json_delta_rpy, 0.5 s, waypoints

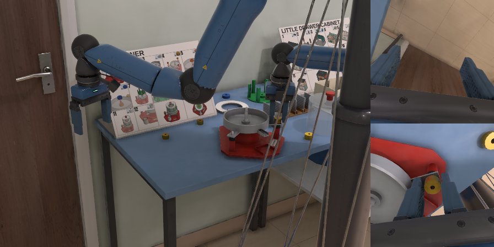R 210 -159 88, 0 0 -100, -84 -55 0, 29. L 499 397 177, 0 0 -100, 0 100 0, 94. Base. Camera -515 1176 749, 59 -69 -42, -76 -65 -1

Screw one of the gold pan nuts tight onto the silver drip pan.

{"right": {"position": {"x": -0.8, "y": -0.5, "z": -0.2}, "rotation": {"roll": 0.0, "pitch": 0.0, "yaw": 28.6}, "grip": 0.00}, "left": {"position": {"x": 0.2, "y": 0.2, "z": 0.1}}, "base": {"forward": 0.0, "left": -0.1, "turn_left": 0.0}}
